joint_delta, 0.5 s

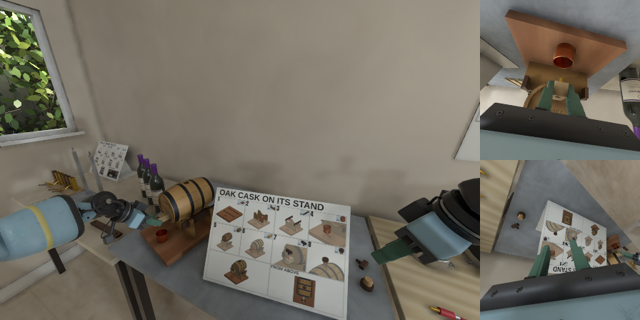R joints -21 109 64 130 -79 72 -147, 423 -276 294, 39 21 -89, -43 90 3, 38. L joints 108 45 -99 60 -61 40 141, 719 320 120, 54 -44 -71, 64 76 2, 23. Torso joints 449. Base. Camera 182 0 564, 94 0 -34, 0 -100 0

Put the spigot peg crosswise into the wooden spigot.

L500501502501502500500519 B500500500
